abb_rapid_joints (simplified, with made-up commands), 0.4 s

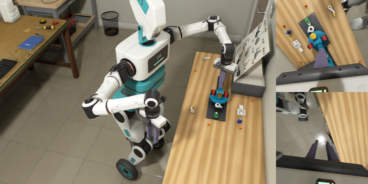R joints 109 75 -86 101 -80 110 -52, 399 -420 1064, 0 0 -100, 98 -17 0, 35. L joints 106 48 -101 101 -79 89 -39, 465 233 981, 0 0 -100, -100 2 0, 0. Torso joints 356. Base. Camera 882 -1102 2110, -47 58 -67, 79 61 -4
T_ROB_R: MoveAbsJ [109.1,75.1,-86.5,101.5,-80.4,110.3,-51.7], v10, fine, tool0;
T_ROB_R: g_MoveTo 35.2;
T_ROB_L: MoveAbsJ [106.1,47.6,-100.8,100.6,-79.1,89.4,-39.4], v10, fine, tool0;
T_ROB_L: g_MoveTo 0.0;
Set_torso [356.2];
Set_base [0.0,0.0,0.0];

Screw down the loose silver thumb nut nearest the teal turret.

T_ROB_R: MoveAbsJ [109.1,74.9,-86.5,101.3,-80.4,110.3,-51.7], v10, fine, tool0;
T_ROB_L: MoveAbsJ [103.0,48.0,-97.4,101.2,-81.3,90.7,-90.3], v40, fine, tool0;
T_ROB_L: g_MoveTo 0.2;
Set_base [-0.1,0.0,0.0];
